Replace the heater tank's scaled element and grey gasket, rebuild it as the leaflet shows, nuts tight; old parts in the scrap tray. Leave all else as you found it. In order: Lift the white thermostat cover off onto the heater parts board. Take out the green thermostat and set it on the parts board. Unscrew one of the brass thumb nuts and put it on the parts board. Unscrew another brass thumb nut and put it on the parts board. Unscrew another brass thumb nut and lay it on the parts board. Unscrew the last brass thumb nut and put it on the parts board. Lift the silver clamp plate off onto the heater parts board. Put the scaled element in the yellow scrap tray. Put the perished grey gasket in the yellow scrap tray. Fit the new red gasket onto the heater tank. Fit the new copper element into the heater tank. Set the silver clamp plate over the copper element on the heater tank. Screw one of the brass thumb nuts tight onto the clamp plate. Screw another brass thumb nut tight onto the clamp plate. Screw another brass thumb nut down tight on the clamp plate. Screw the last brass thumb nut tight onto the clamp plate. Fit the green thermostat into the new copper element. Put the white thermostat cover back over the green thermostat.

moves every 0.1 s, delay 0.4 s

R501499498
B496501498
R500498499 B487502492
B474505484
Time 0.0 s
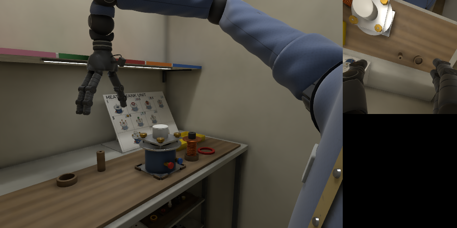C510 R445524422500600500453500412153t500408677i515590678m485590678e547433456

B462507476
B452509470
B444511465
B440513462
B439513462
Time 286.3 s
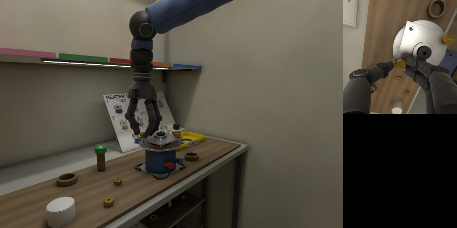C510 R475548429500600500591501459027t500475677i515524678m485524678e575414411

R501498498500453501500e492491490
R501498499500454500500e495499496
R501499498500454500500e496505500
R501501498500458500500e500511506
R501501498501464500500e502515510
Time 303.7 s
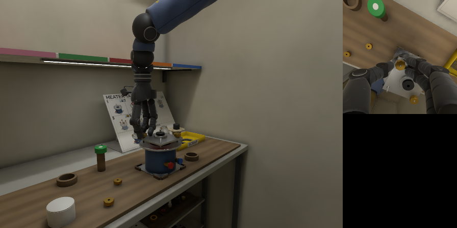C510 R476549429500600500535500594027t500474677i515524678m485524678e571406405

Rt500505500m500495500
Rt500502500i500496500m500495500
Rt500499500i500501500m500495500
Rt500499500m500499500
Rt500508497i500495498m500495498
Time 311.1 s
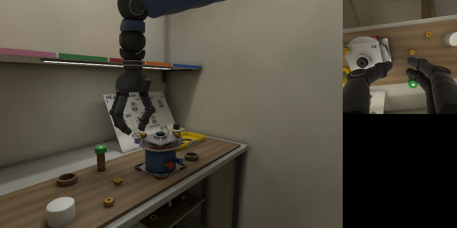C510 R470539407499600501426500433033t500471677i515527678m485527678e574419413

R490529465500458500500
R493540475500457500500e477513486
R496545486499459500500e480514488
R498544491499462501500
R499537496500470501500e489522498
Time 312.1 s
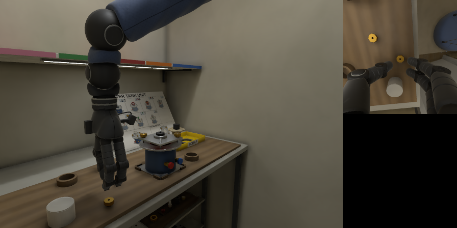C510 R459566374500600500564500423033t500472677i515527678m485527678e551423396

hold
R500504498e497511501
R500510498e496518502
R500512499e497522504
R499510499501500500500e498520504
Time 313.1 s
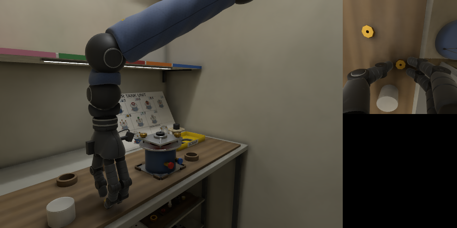C510 R459577374499600500572501430033t500472677i515527678m485527678e550434398

Rt500505500i500495500m500494500
hold
Rt500505500m500494500
Rt500505500i500495500m500494500
Rt500505500i500495500m500494500
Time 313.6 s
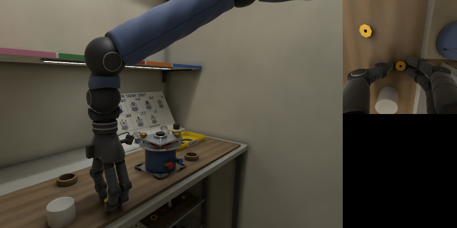C510 R459579374499600500572501430032t500472677i515527678m485526678e549435398

Rt500505500m500494500
Rt500500499i500495500m500498499
Rt500504498i500498499m500496498
Rt500511495i500493497m500491496
Rt500519493i500488495m500486495
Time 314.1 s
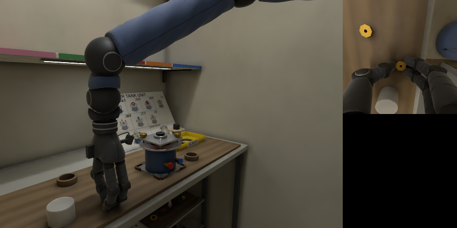C510 R459579374499600500572501430017t500479677i515519678m485518679e549435398

Rt500520492i500486495m500485494
hold
R500496499i500486495m500485494
R500493499t500517493
R501485499500495500500
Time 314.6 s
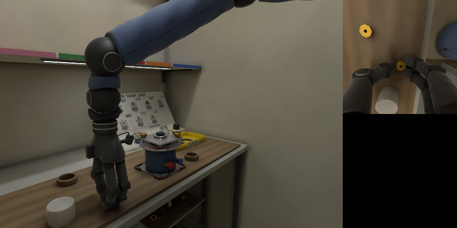C510 R459579374499600500572501430013t500482676i515518678m485516678e549435398

R501474499500484500500
R501463500500473500500
R502455501500465500500
R504451503501460500500e507453487
R506450506501458499500
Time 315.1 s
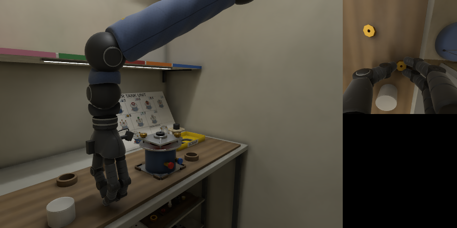C510 R459575374499600500576501435013t500482676i515518678m485516678e550433399

R510454510500458499500
R515458517500459499500
R521468525500459500500
R526482531500459500500e521472500
R529492535500459499500
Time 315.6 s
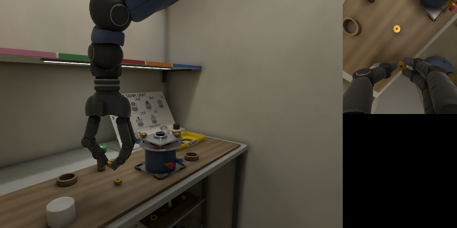C510 R461551376499600501600501499013t500482676i515518678m485516678e554410393

R529496536500459499500
R530498536500458500500
R530498535500460500500e520491508
R529499532501463500500e522501516
R525500529501466500500e522508521
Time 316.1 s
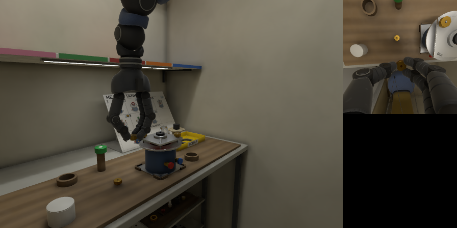C510 R474539392499600500571500570013t500482676i515518678m485516678e567391392

R521504525500473499500e518514522
R514509515500485499500e512520522
R507511507501494500500e507521519
R502507502e503517513
Re500513508
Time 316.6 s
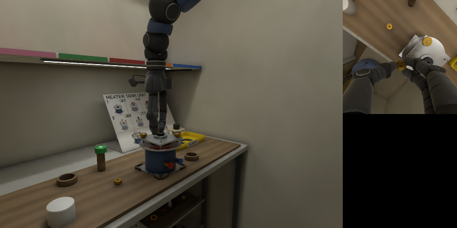C510 R490540410499600500509500600013t500482676i515518678m485516678e580387399

hold
R500499498i500485494
hold
hold
hold
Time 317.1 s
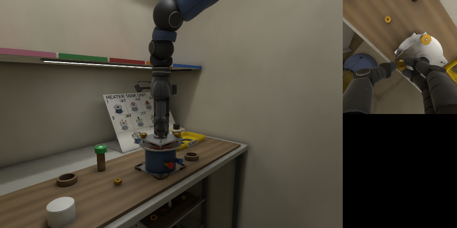C510 R492544414499600500500500600013t500482676i515518678m485516678e585394407

R499499498500500499500e498509504
R499501498e498514507
R499503499e500514508
R500503499e501513508
R500503498e501514508
R500498498e497501499
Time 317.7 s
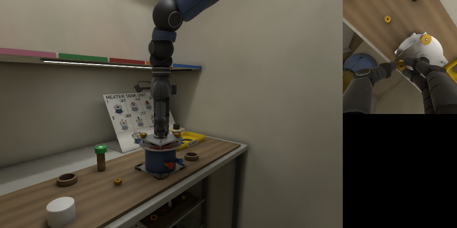C510 R492544414500600501500499600013t500482676i515518678m485516678e585396408

Re496495495
hold
hold
hold
hold
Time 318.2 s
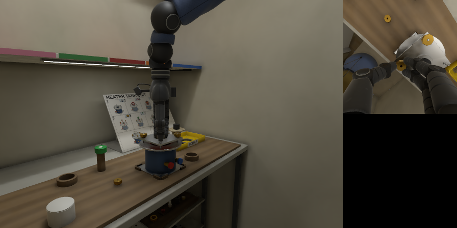C510 R492546414500600500500500600013t500482676i515517678m485516678e585400410

hold
R501498499e502509506
R501499499e504513509
R501502499499500501500t500513495i500489495m500489496e503514509
R500504499t500511496i500490496m500490496e501514508
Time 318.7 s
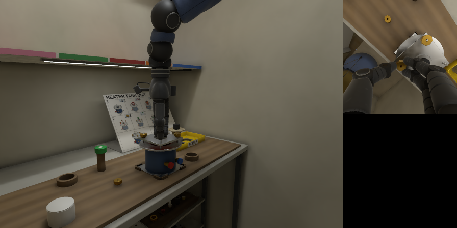C510 R492545414500600500500500600013t500482676i515517677m485516678e585398409

R500505499500500500500e500516508
R500505499e499517508
R499504499t500512495e500516508
R500503499e500513506
Rt500515494i500489496m500489496
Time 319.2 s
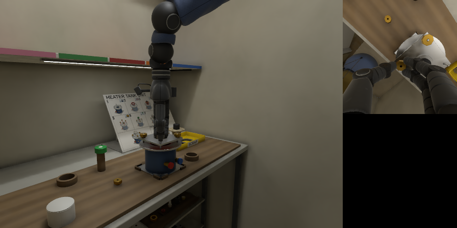C510 R492547414499600499500501600013t500481676i515517677m485516678e587402413

R500498499t500517493i500488495m500488496
hold
hold
hold
hold
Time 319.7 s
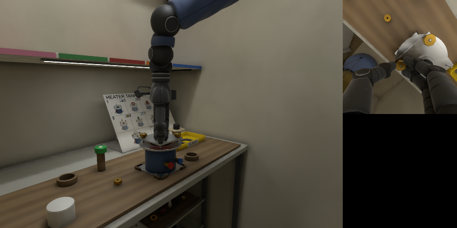C510 R492549414500600500500500600013t500481676i515517677m485515677e588408416

hold
R500499499501509500500t500519492i500487495m500487495
R499499500501529500500e500511505
R498499500501544500500
R498499500500549500500
R498499500500550500500
R499499501500550500500e503517508
R499499501501550500500
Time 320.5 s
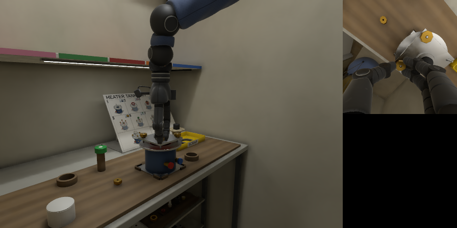C510 R492548414500600500519500598013t500481676i515516677m485515678e588409417

R499499501501550500500
R499499501500550500500
R499499501500550500500
R500499501500550500500e503516506
R500499500501550500500
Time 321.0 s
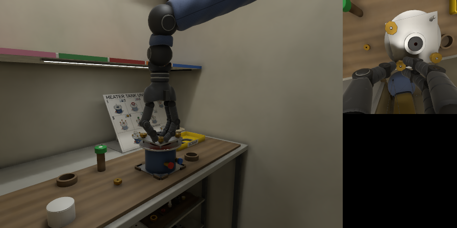C510 R492549414500600500590500544013t500481676i515516677m485515678e591418421

R500499500501550500500
R500499500500550500500
R501499500500550500500e501515504
R501499500500551500500
R501499499500550500500
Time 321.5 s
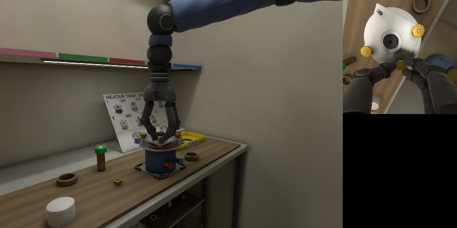C510 R491549415500600500589500454012t500481676i515517677m485516678e593427425

R501499499500549500500e502516504
R501499499500549500500
R500499499500549500500e499513502
R500499499500548500500
R500499498500548500500
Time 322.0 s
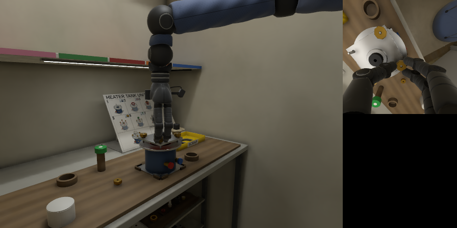C510 R492549415499600500515500401012t500482676i515517677m485516678e595435428

R500499498500548500500e500513502
R499499498500546500500
R499499498500545500500
R499499498500544500500e497502499
R499499498500544500500e498491498
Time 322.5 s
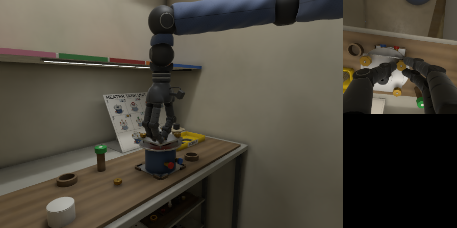C510 R492549415499600500431499428012t500482676i515517677m485516678e597441429

R499499498500546500500
R499498498500547500500
R498499499499547500500e499511501
R498499499500547500500
R499498499500532500500
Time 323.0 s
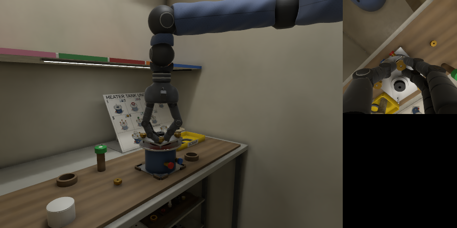C510 R493549415499600501400499504012t500481676i515517677m485515678e597442430

R499499499
R499499499500502501500
hold
hold
R499498499t500516494i500490496m500489496e496496498
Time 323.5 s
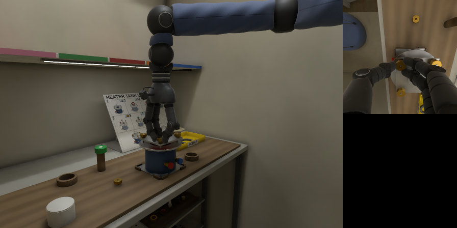C510 R493549414500600500434500575013t500481676i515516677m485515678e597447430

R499498499501498500500t500507498i500496499m500495499e496487497
R499497499501490500500t500499500i500501500m500501500e499487498
R499496499500479500500t500498500i500502500m500502500
R500496500500466500500t500498500i500503500m500503500
R500497500500456500500t500497500i500504500m500504500
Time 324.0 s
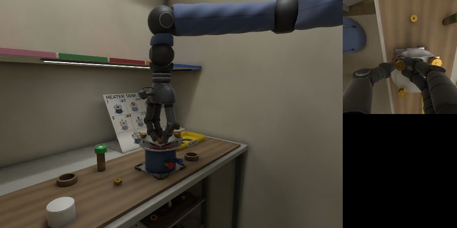C510 R492549414499600500436499576013t500481676i515516677m485515678e597446430

R500498499500453500500t500497499i500505500m500508500
R500498499500452500500t500497499i500504500m500506500
R500498499501452500500t500499500e499490498
R500499499501453500500i500501501
R500498499500453500500t500501500i500501501e497490497
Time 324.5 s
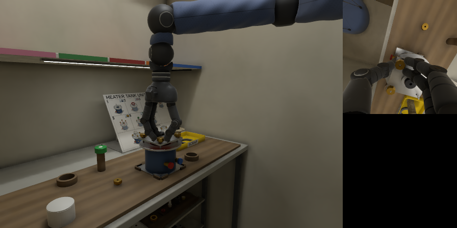C510 R492548415500600500408499539020t500476677i515520677m485518678e597441429

R500499499500453500500
R500498499500452500500e498490497
R499498499500452500500
R499498499500451500500e495488495
R499499498500451500500
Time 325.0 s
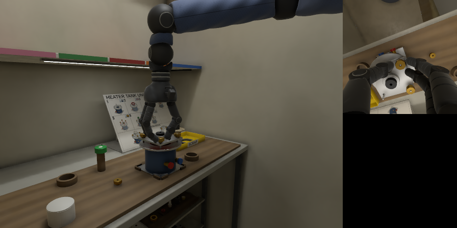C510 R492548415500600500413500451027t500474677i515524678m485524678e596435428

R499498498501450501500e495487495
R500499498501451501500
R500498499500450500500
R500499499500451500500e493487493
R499498498500450500500
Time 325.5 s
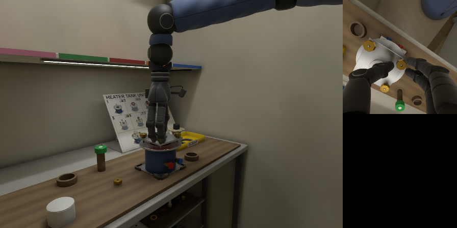C510 R492548415500600500486500401027t500475676i515524678m485524678e594428425

R499497497501451500500
R500498498501451500500
R500498498500451500500e494486492
R500499498500451500500
R500498498500451500500e493485490
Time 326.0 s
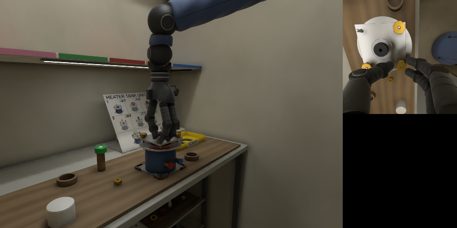C510 R491548415500600500572500430027t500475676i515524678m485524678e591419422

R501498497500450500500
R501498497500450501500
R501498498500448500500e493485490
R501498499500449500500
R501498498500448500500e490483486
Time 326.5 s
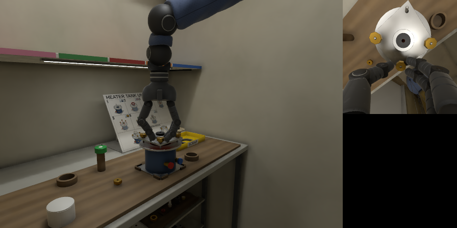C510 R491548415500600500599500517027t500475676i515524678m485524678e588410417

R501499499500450500500e493489490
R501500498500456501500e500505503
R501502499500468501500e506517512
R501501500500483500500e503515509
hold
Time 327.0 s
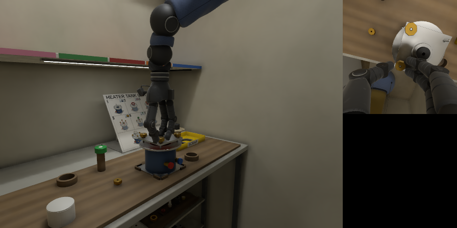C510 R492548414500600500543500590027t500475676i515524678m485524678e584401410

hold
R500498497501500500500
hold
Rt500505500i500495500m500495500
R500499498e500509505
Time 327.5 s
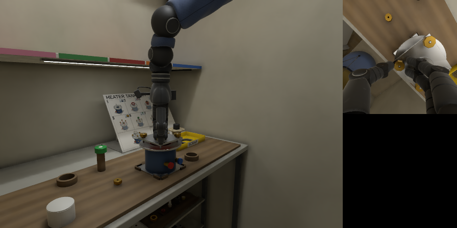C510 R492549415499600500494500600027t500475676i515524678m485524678e586403412

R500499497i500495500m500495500e500511506
Rt500505500i500494500m500495500e499508503
R500498498t500499500i500495500m500495500
Rt500499500i500494500m500499500
Rt500504499i500498499m500498499
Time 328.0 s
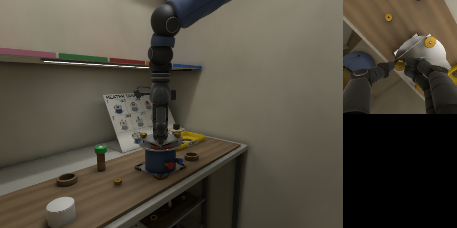C510 R492549414499600501494499600021t500478677i515521678m485521678e586404413

Rt500509497i500495498m500495498
Rt500511496i500493496m500492497
hold
R500498498500507500500t500510497i500492497m500492497e500510505
R500498498500526500500
R499498499500543500500t500510497i500491497m500491497
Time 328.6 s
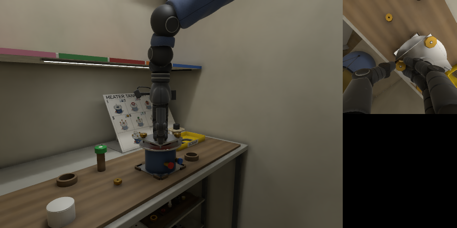C510 R492549414499600501494499600015t500480677i515517679m485518678e587405414

R499498499500549500500t500510496
R499498499500550500500
R499498499500550500500
R500498499500550500500
R500498499500550500500
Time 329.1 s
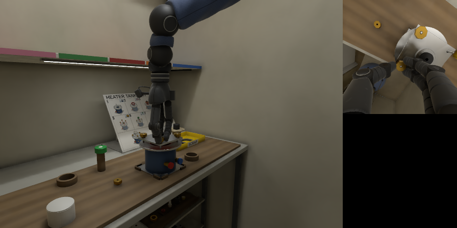C510 R492549414500600501538499592014t500481677i515517678m485517678e588410417

R500498499500550500500e503517507
R500498499500548500500
R500498498500546500500e501511504
R500498498500544500500e500507502
R500498498500544500500
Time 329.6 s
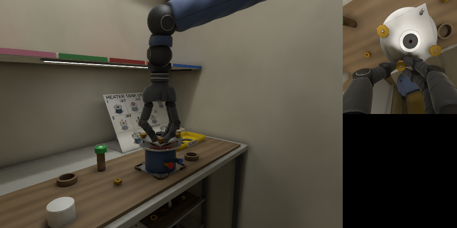C510 R491549414500600500597500523014t500481676i515517678m485517678e591420422

R500498498500546500500
R500498499500548500500
R500498498500549500500e503515505
R500498498500550500500
R500498498500549500500
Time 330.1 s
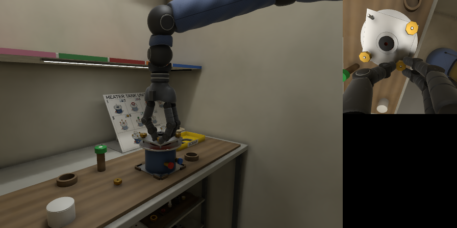C510 R492549415500600500581500441014t500480677i515516678m485516678e593425424

R500498498500550500500e503514504
R500498498500549500500
R500498497500549500500
R500498497500548500500e502513503
R500498498500548500500
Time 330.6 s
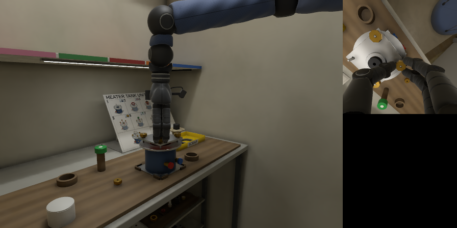C510 R492549415499600500502500400014t500480677i515516678m485516678e595434427

R500498497500547500500
R500498497500547500500e501511502
R500498497500547501500
R500498497500546500500
R500498497499546500500e498504500
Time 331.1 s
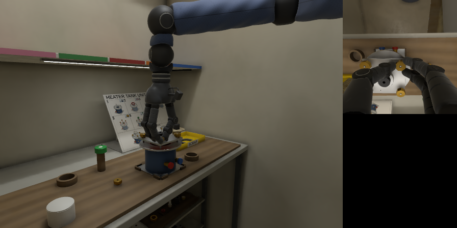C510 R492549415499600501422500438014t500480677i515516678m485516678e596440429

R499498497500545500500
R499498497500543500500e499495499
R499498497500544500500e498492498
R500498497500540500500
R500498498500524500500
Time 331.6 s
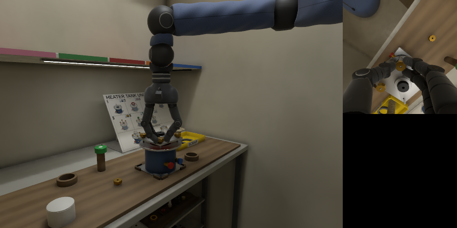C510 R492549414499600501402499520014t500480677i515516678m485516678e597444430

R500498498
hold
hold
Rt500508497i500495498m500495498e499495499
R500497498500498500500t500502499i500499499m500498499e499489498
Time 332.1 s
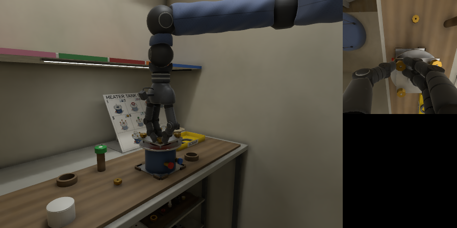C510 R492549414500600501433499574014t500480676i515516678m485516678e596443429

R500496498500490500500t500499500i500501500m500501500e499489498
R500495498500480500500t500497500i500502500m500502500e500494499
R500495499500468500500t500497500i500503500m500503500e500495499
R500497499500457500500t500496500i500505500m500505500e500495499
R500498499500453500500t500496500i500506500m500506500
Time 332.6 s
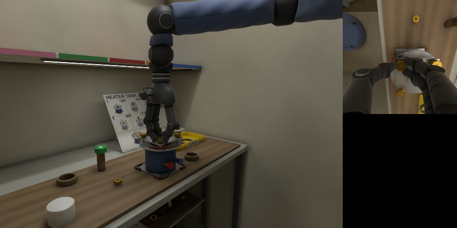C510 R492549414500600501430499572015t500480677i515517678m485517678e596440429

R501499500501453500500i500504500e497490497
R501499500501453500500t500499500m500502500
R500498500500453500500
R500498500500453500500t500501500e498490497
R500499500500453500500
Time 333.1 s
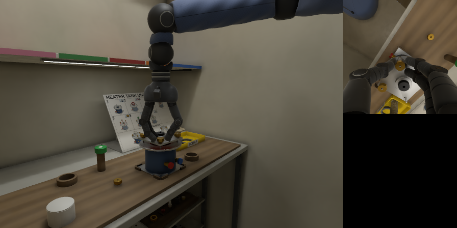C510 R492548414499600501400499508026t500474677i515523678m485523678e596436428

R499498499500451500500e495488495
R499498498500451500500
R499498498501451500500e495486494
R499498499501450501500
R499498499500451500500
